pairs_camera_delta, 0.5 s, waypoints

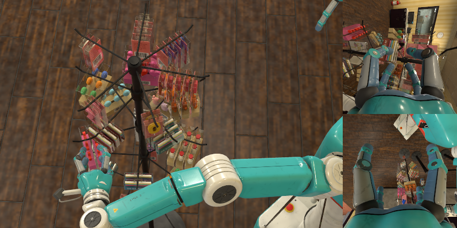R 413 -254 1407, 0 47 88, -75 58 -31, 126, tips 0 -73 123, 72 0 123, 0 72 123, -72 0 123. L -197 105 1436, -16 -71 69, -71 -41 -58, 42, tips 0 28 123, 27 0 123, 0 -27 123, -27 0 123. Camera 2773, 0 -47 -88

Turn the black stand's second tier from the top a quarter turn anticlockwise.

R: position x=+0 y=+0 z=-1 | L: position x=-6 y=-3 z=+6 rotation rx=+1.3 ry=-0.2 rz=-2.2 grip=+1 thumb thumb_x=+0 thumb_y=+0 thumb_z=+0 index index_x=+0 index_y=+0 index_z=+0 middle middle_x=+0 middle_y=-1 middle_z=+1 ring ring_x=+0 ring_y=+0 ring_z=+0
